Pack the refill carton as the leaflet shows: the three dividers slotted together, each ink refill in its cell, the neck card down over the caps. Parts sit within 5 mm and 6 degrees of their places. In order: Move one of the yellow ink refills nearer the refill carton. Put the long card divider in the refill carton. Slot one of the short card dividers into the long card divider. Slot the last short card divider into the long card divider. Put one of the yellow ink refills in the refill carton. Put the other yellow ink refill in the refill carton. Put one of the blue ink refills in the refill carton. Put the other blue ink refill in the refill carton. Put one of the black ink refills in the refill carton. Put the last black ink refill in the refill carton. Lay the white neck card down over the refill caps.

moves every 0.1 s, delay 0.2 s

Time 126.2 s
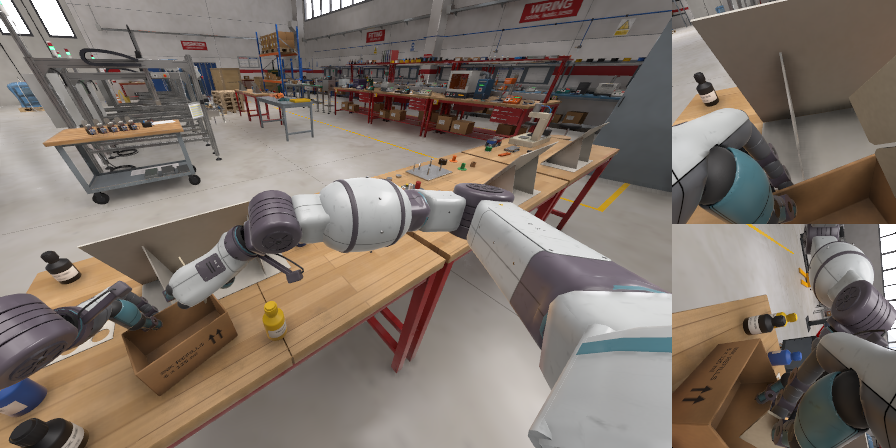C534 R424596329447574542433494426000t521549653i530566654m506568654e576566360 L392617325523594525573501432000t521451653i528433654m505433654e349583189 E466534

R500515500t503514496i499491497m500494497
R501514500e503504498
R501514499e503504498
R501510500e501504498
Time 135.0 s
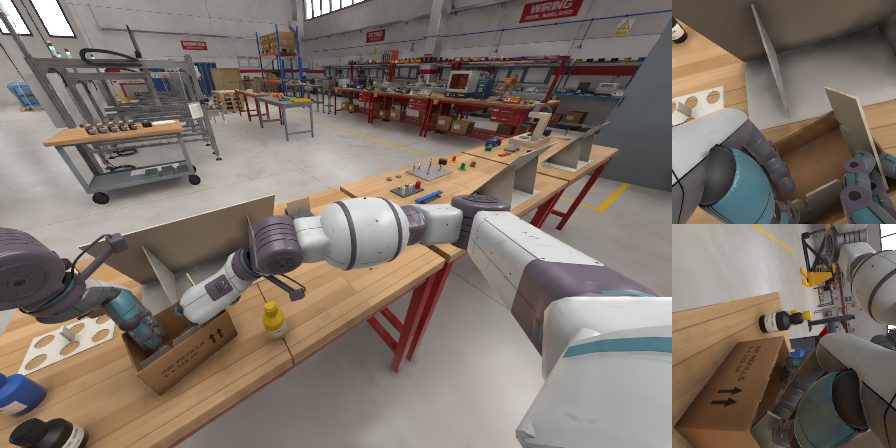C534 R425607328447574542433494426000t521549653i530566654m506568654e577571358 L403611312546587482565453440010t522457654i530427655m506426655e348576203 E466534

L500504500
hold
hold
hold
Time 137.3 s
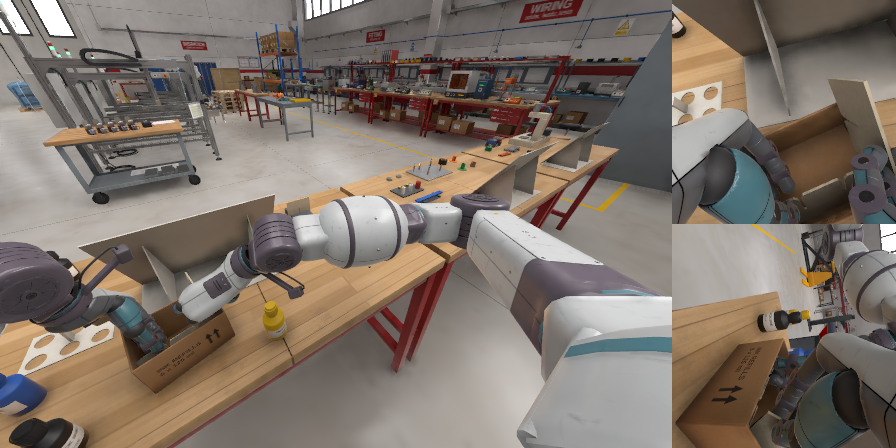C534 R424606329447574542433494426000t521549653i530566654m506568654e577570359 L402616312545588483566454440010t522457654i530427655m506427655e349578201 E466534

L503506498
L503506499
L503504499
Rt502514495i500490496m500496498 L502503500
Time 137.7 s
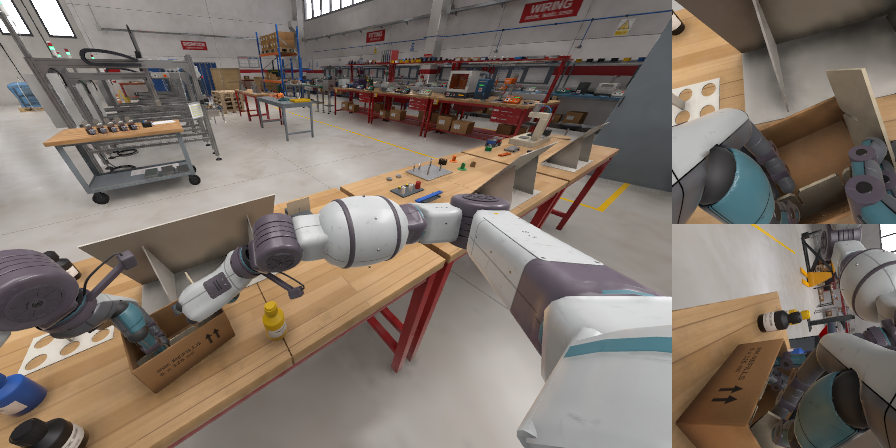C534 R424606329447574542433494426000t521549653i530566654m506568654e577570359 L403619311545588483566455440010t522457654i530427655m506427655e349580201 E466534

L501502500
hold
L501501500
hold
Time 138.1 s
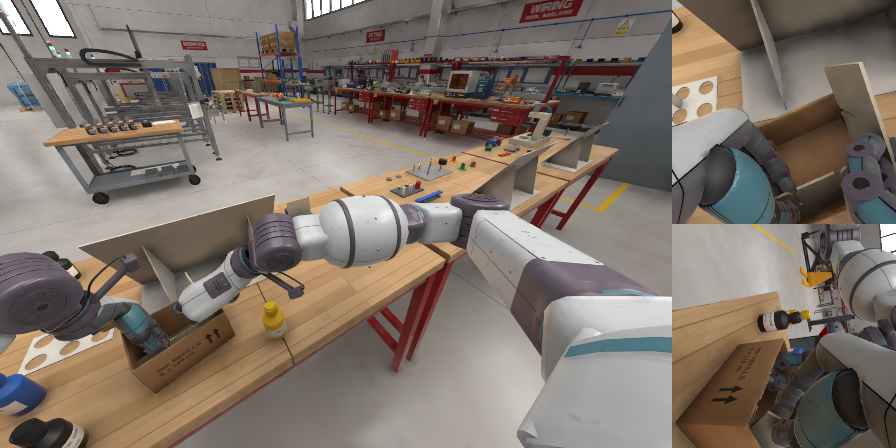C534 R424606329447574542433494426000t521549653i531566654m505568654e577570359 L404619311545588483566455440010t522457654i530427655m506427655e349580200 E466534

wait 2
Lt500495500i500504500m500504500
Lt500494500i500505500m500505500
Lt500494500i500506500m500506500
Lt500494500i500506500m500506500
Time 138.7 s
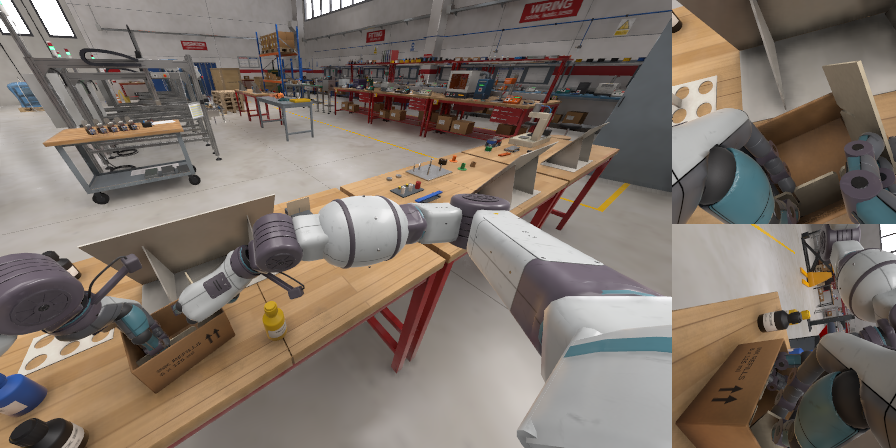C534 R424606329447574542433494426000t521549653i531566654m505568654e577570359 L404620311545588483566455440004t522454654i530430655m506430655e349580201 E466534

Lt500493497i500504498m500502498
Lt501486494i500507496m500503497
Lt502480492i500510495m500505496
Lt502482493
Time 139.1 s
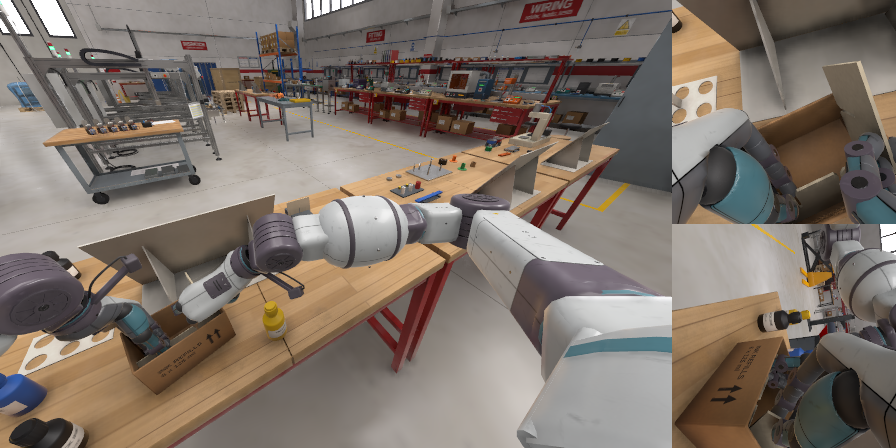C534 R424606329447574542433494426000t521549653i531566654m505568654e577570359 L404620311545588483566455440000t522452654i530433655m506432655e349580201 E466534

Li499511496
hold
R500498500
R500496501
R501492501
R502489501
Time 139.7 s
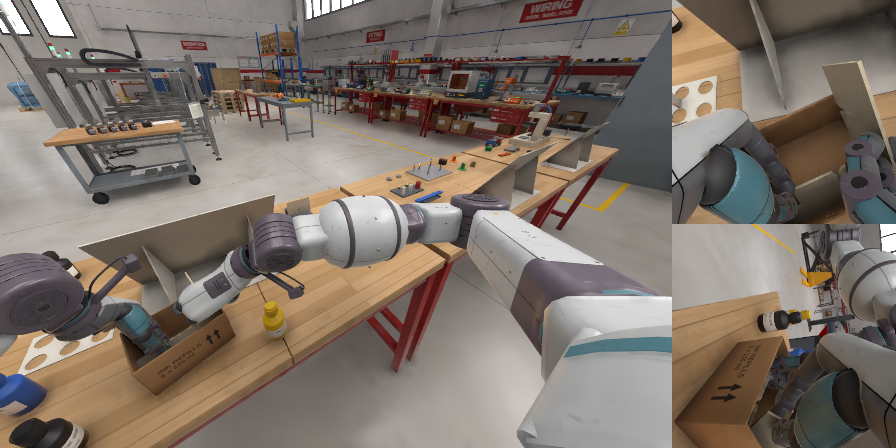C534 R424605329447574542433494426000t521549653i531566654m505568654e577570359 L404620311545588483566455440000t522450653i529432654m506432654e349580201 E466534

R502485501
R501483501 L499499500
R501482501 L499499501
R501482502 L500499501501500501500
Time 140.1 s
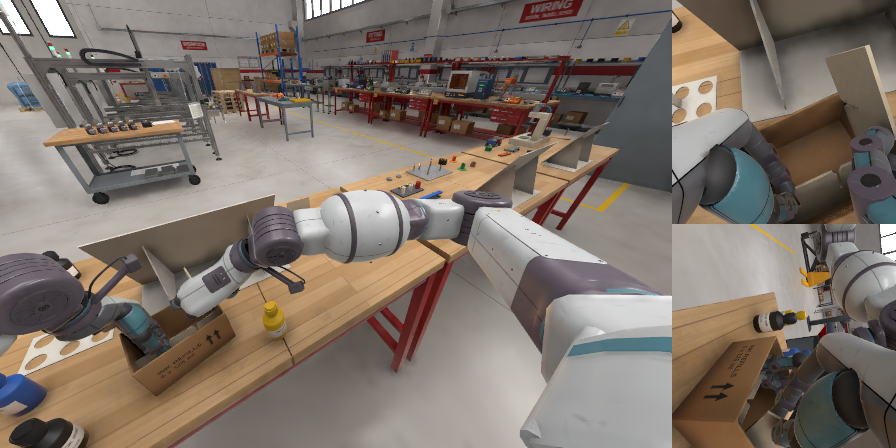C534 R425601329447574542433494426000t521549653i531566654m505568654e577567359 L404620311545588483566455440000t522450653i529432654m506432654e349580200 E466534

R502483503498500498500e499485503 L501499501502500502500
R503485504496500496500 L501498500503500503500
R504488505494500494500 L500497500504499504500
R505492506492500492500 L500497500505499504500
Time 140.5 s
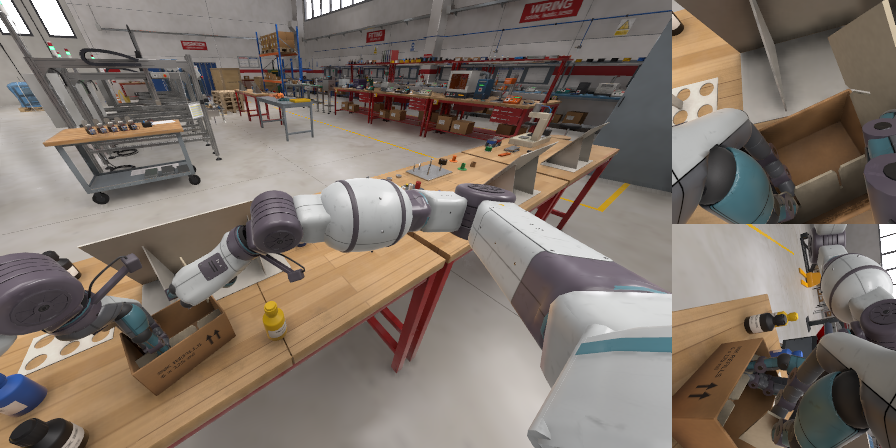C534 R425594330448575541433494426000t521549653i531566654m505568654e577562360 L404619312544589485567457440000t522450653i529432654m506432654e349580200 E466534

R505493508491500491500 L499497501505500505500
R505495509490500490500 L499498501506500506500
R504496509490500489500 L499499501506500507500
R504496508489500489500 L499499500507500507500
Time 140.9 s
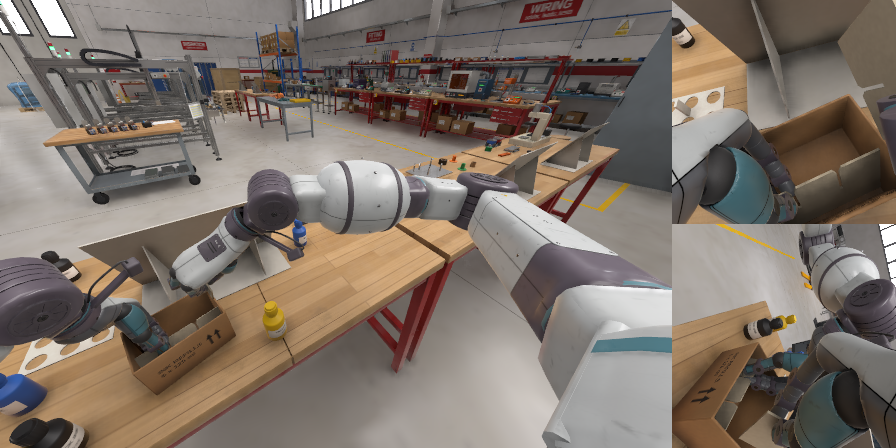C534 R428591332457584532432494427000t521549653i531566654m505568654e575558361 L403618312538592491570465437000t522450653i529432654m506432654e349580199 E466534

R501497505489501489500 L498499501507500508500t501484494i500512495
R499497503490501489500 L498499501507500508500
R496498500491500489500e479492504 L499499501506500507500e499498496
R494499499491500489500 L499499501506500506500
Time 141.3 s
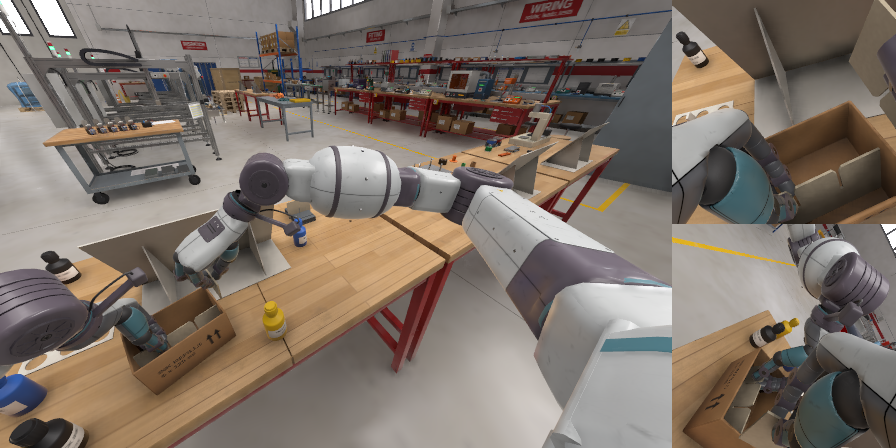C534 R430590334470594519431493428000t521549653i531566654m505568654e570556363 L402618313528596500573479435000t522450653i529432654m506432654e349581197 E466534

R493500498491500489500 L499500501506500507500
R493501497491500490500 L499502500506500506500
R492500495492500492500 L499501500505500505500
R491501494494500493500 L499500500504500504500
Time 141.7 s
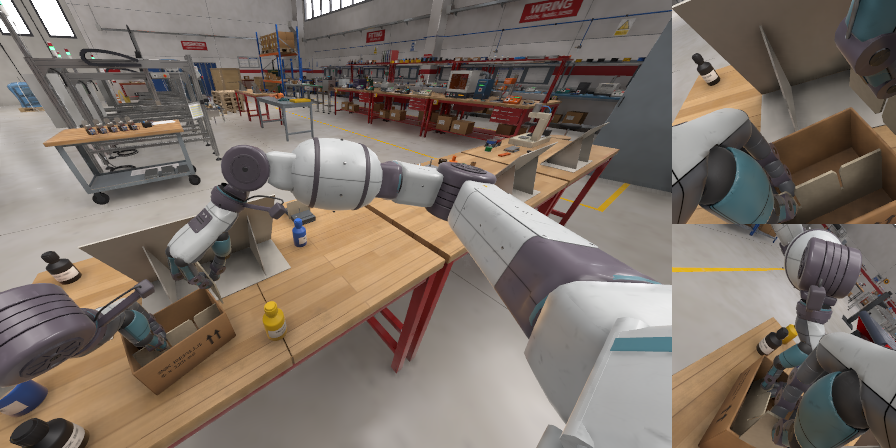C534 R428590333485599507430494429000t521549653i531566654m505568654e561555364 L401618314518598508574492433000t522450653i529432654m506432654e349581195 E466534

R490501492496500495500 L500499501503500503500
R490503491497500497500 L500500501502500502500
R489504490e489498501 L500501500501500501500
R489504489e488499500 L500501500
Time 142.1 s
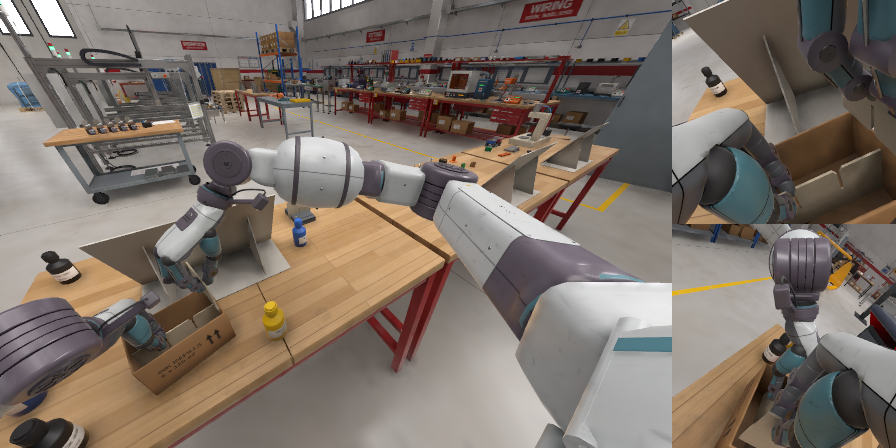C534 R425590330493600498430494429000t521549653i531566654m505568654e553555365 L401618314514598513574499433000t522450653i529432654m506432654e349581194 E466534

R489503488e488499500
R489503488
R491503490
R493501492
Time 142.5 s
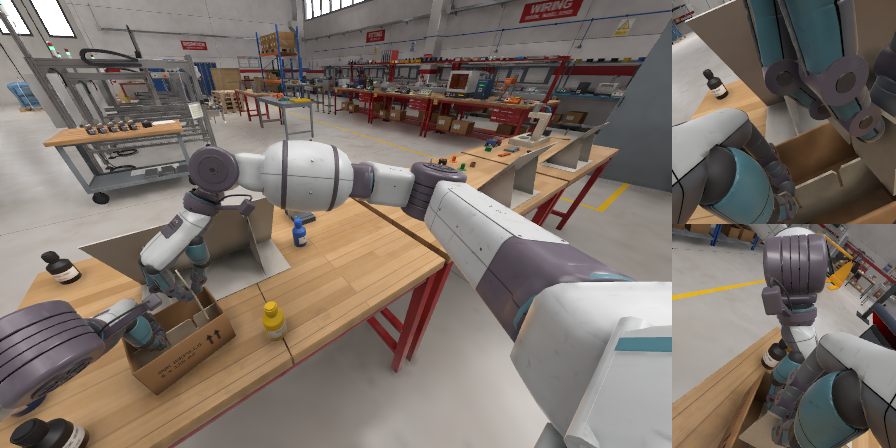C534 R421592326494600498430494429000t521549653i531566654m505568654e549555365 L401618315513598514574500433000t522450653i529432654m506432654e349582194 E466534

R495501495
R497501497
hold
hold
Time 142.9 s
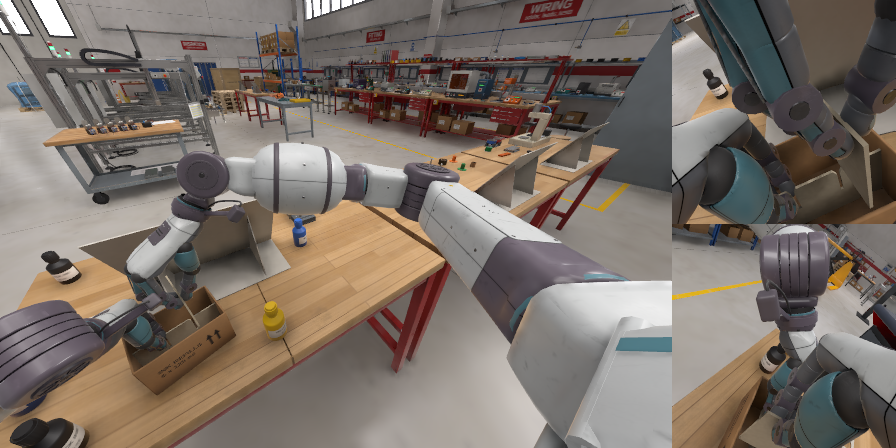C534 R418592323494600498430494429000t521549653i531566654m505568654e546555365 L401618315513598514574500433000t522450653i529432654m506432654e349582194 E466534

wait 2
R501500499501501501500t503514496m501495498 L500500500501500501500
R501500498502501503500 L499500500502500501500
R502500497503501504500 L499501500502501501500
R502500498502501504500 L499501500502501502500
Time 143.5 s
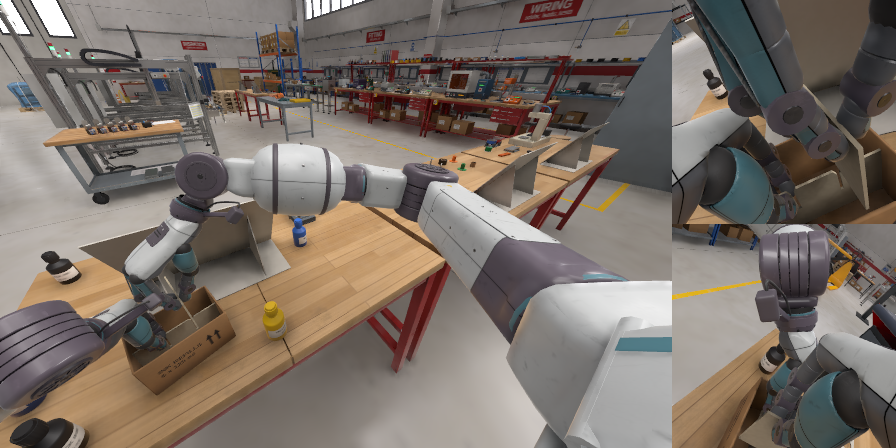C534 R418593322493600499429494429000t522549653i531566654m506568654e547555365 L401618315512598515574501433000t522450653i529432654m506432654e349582193 E466534

R502500498502501503500 L500501500502500502500
R501502499 L500501501502500501500
R500503499
R500504500
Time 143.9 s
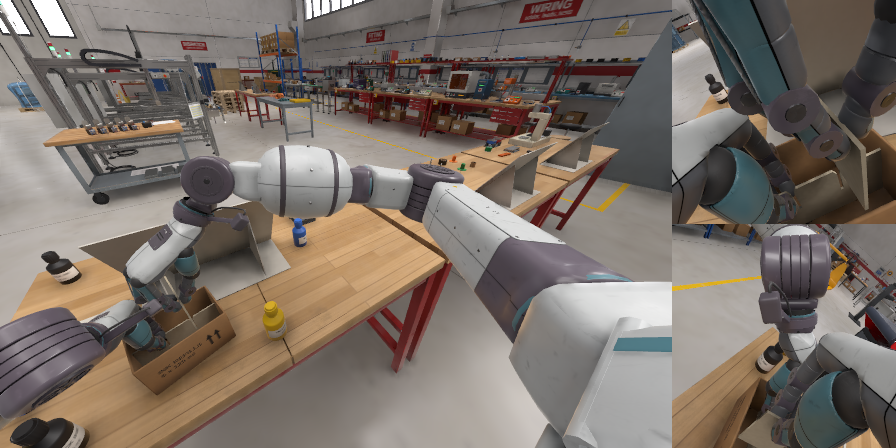C534 R418593322488599502429493430000t522549653i531566655m506569655e549556365 L400619315510598517574504433000t522450653i529432654m506432654e349582192 E466534

R500503500 L500501500
R501502500
hold
R501501500499500499500
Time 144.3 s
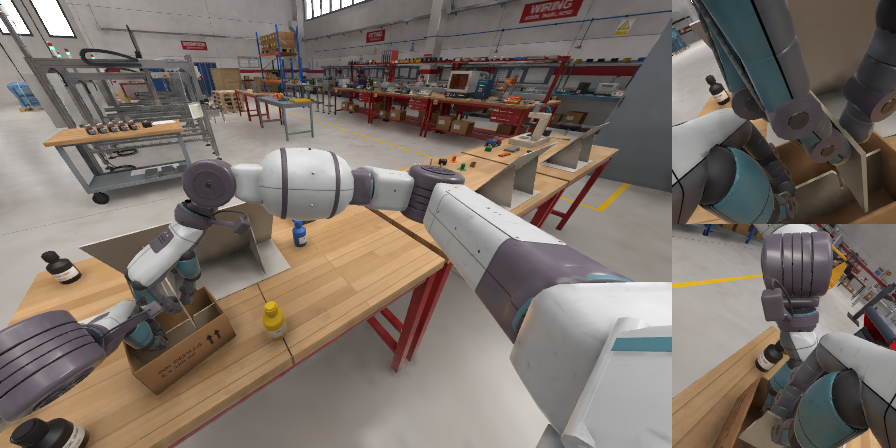C534 R418594322488599502429493430000t522549653i531566655m506569655e550556365 L400619315510598518574505433000t522450653i529432654m506432654e349582192 E466534

R500501500 L500500501
R499502500499500498500
R499502501498500498500
R498502501498500498500
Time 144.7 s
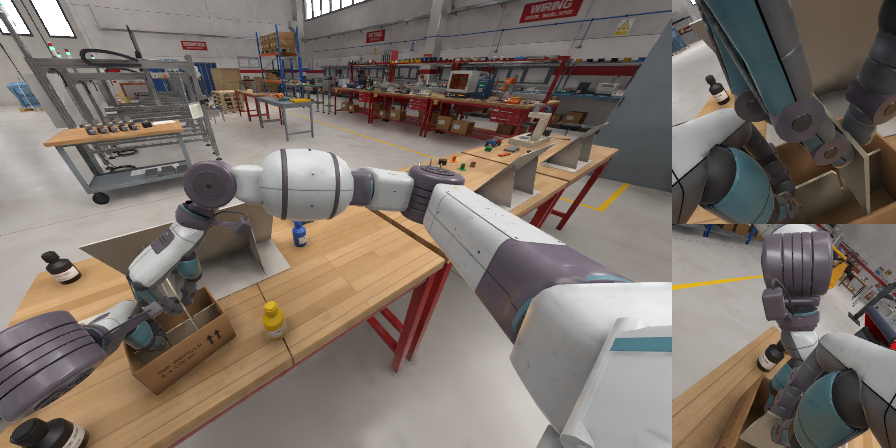C534 R418594322489599501429493430000t522549653i531566655m506569655e549557365 L400619315510598518574505433000t522450653i529432654m506432654e349583192 E466534

R498502502498500498500
R498503501
R498503502499500499500
hold
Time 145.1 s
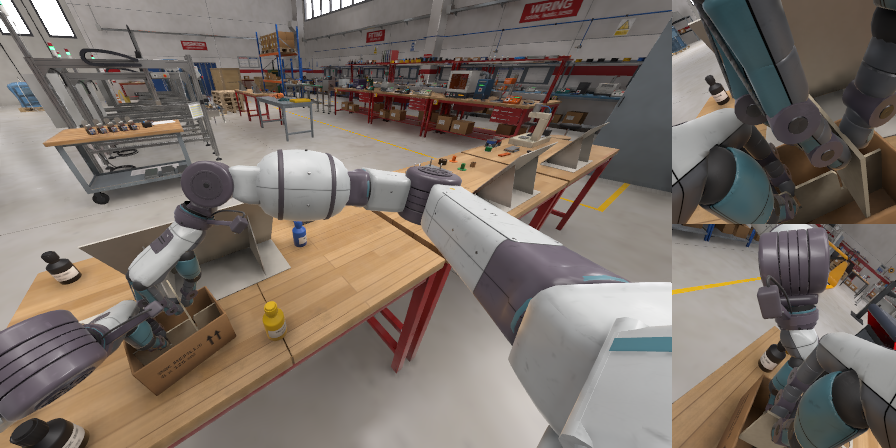C534 R418595322492600499429493430000t522549653i531566655m506569655e548557364 L400619315510598518574505433000t522450653i529432654m506432654e349583192 E466534

hold
R500501500
hold
hold
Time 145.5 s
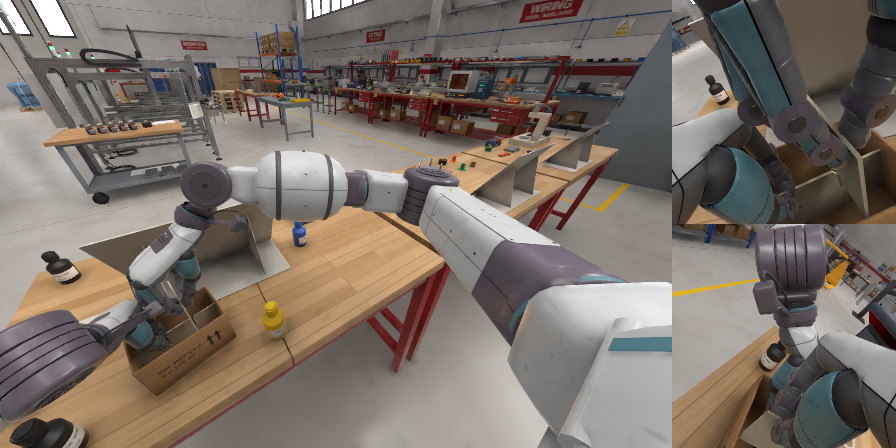C534 R417596322493600498429493430000t522549653i531566655m506569655e547558364 L400619315510598518574505433000t522450653i529432654m506432654e349583192 E466534

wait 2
R500501500
R500502500
R500503500
R500504501
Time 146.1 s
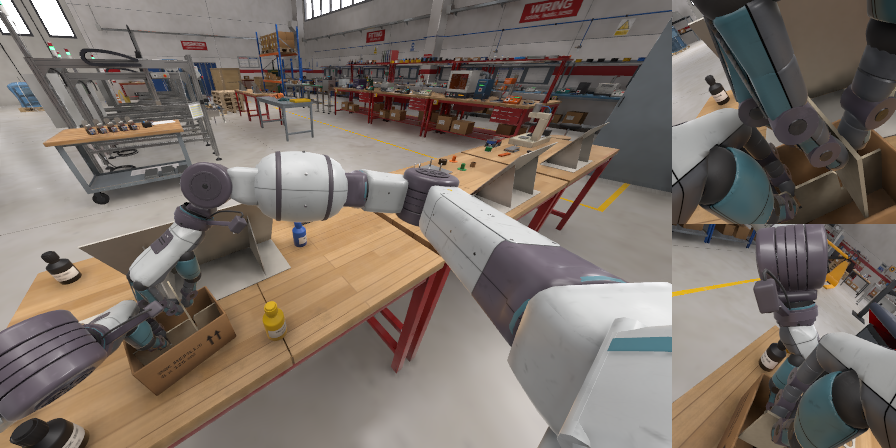C534 R417596322492600498429493430000t522549653i531566655m506569655e547558364 L400619315510598518574505433000t522450653i529432654m506432654e349583192 E466534

R501506501501501500500
R501507501
R500507500e501499500
R500508499
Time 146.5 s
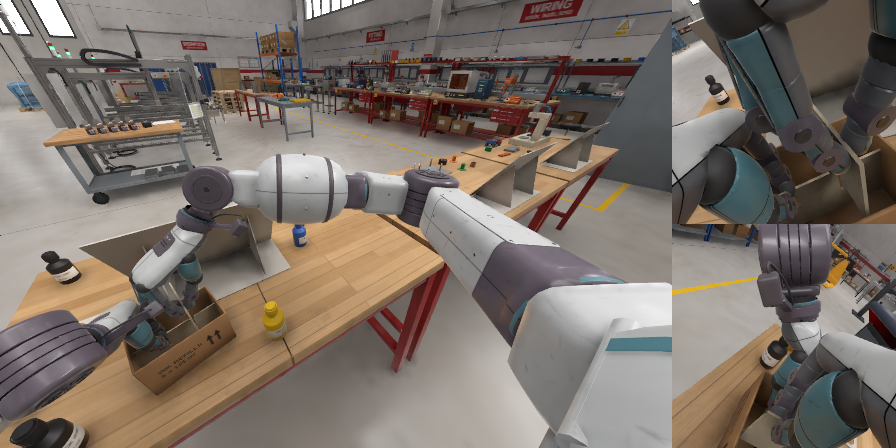C534 R418599323493600499428494431000t522549653i531566655m506569655e547559364 L400619315510598518574505433000t522450653i529432654m506432654e349583192 E466534

R500508499
R500508500
R500507501
R500507501
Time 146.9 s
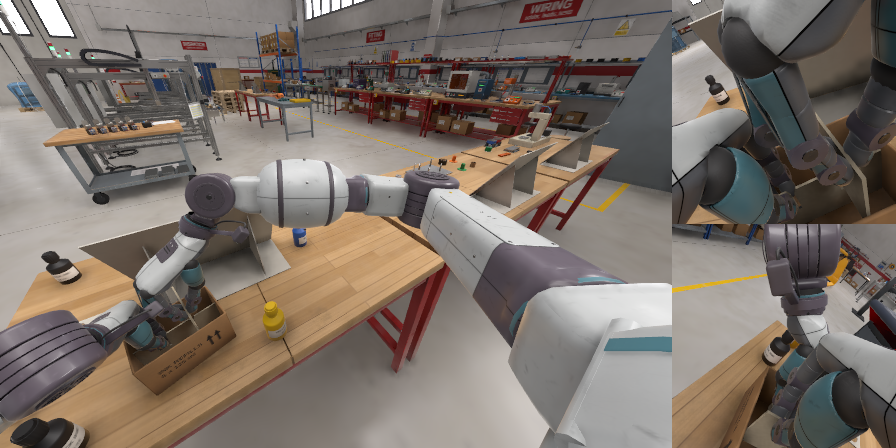C534 R418602323493600499428494431000t522549653i531566655m506569655e548559364 L400619315510598518574505433000t522450653i529432654m506432654e349583192 E466534

R500507501
R500507500
R500507499t503514495m500494497
R500506500
